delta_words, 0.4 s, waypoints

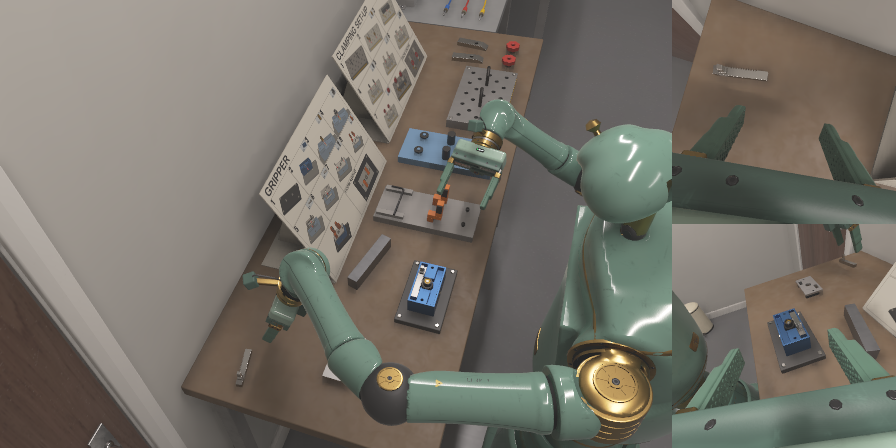R 204 1043 953, -46 38 -80, -87 -1 50, 90. L -205 1112 700, -39 91 10, 26 1 96, 80. Base. Camera 1219, -5 76 65, 100 7 0

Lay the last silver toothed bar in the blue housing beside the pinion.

R right 0 L left 85 down 15 near 81 tipaway 1 ccw 2 tipleft 4 B500500500
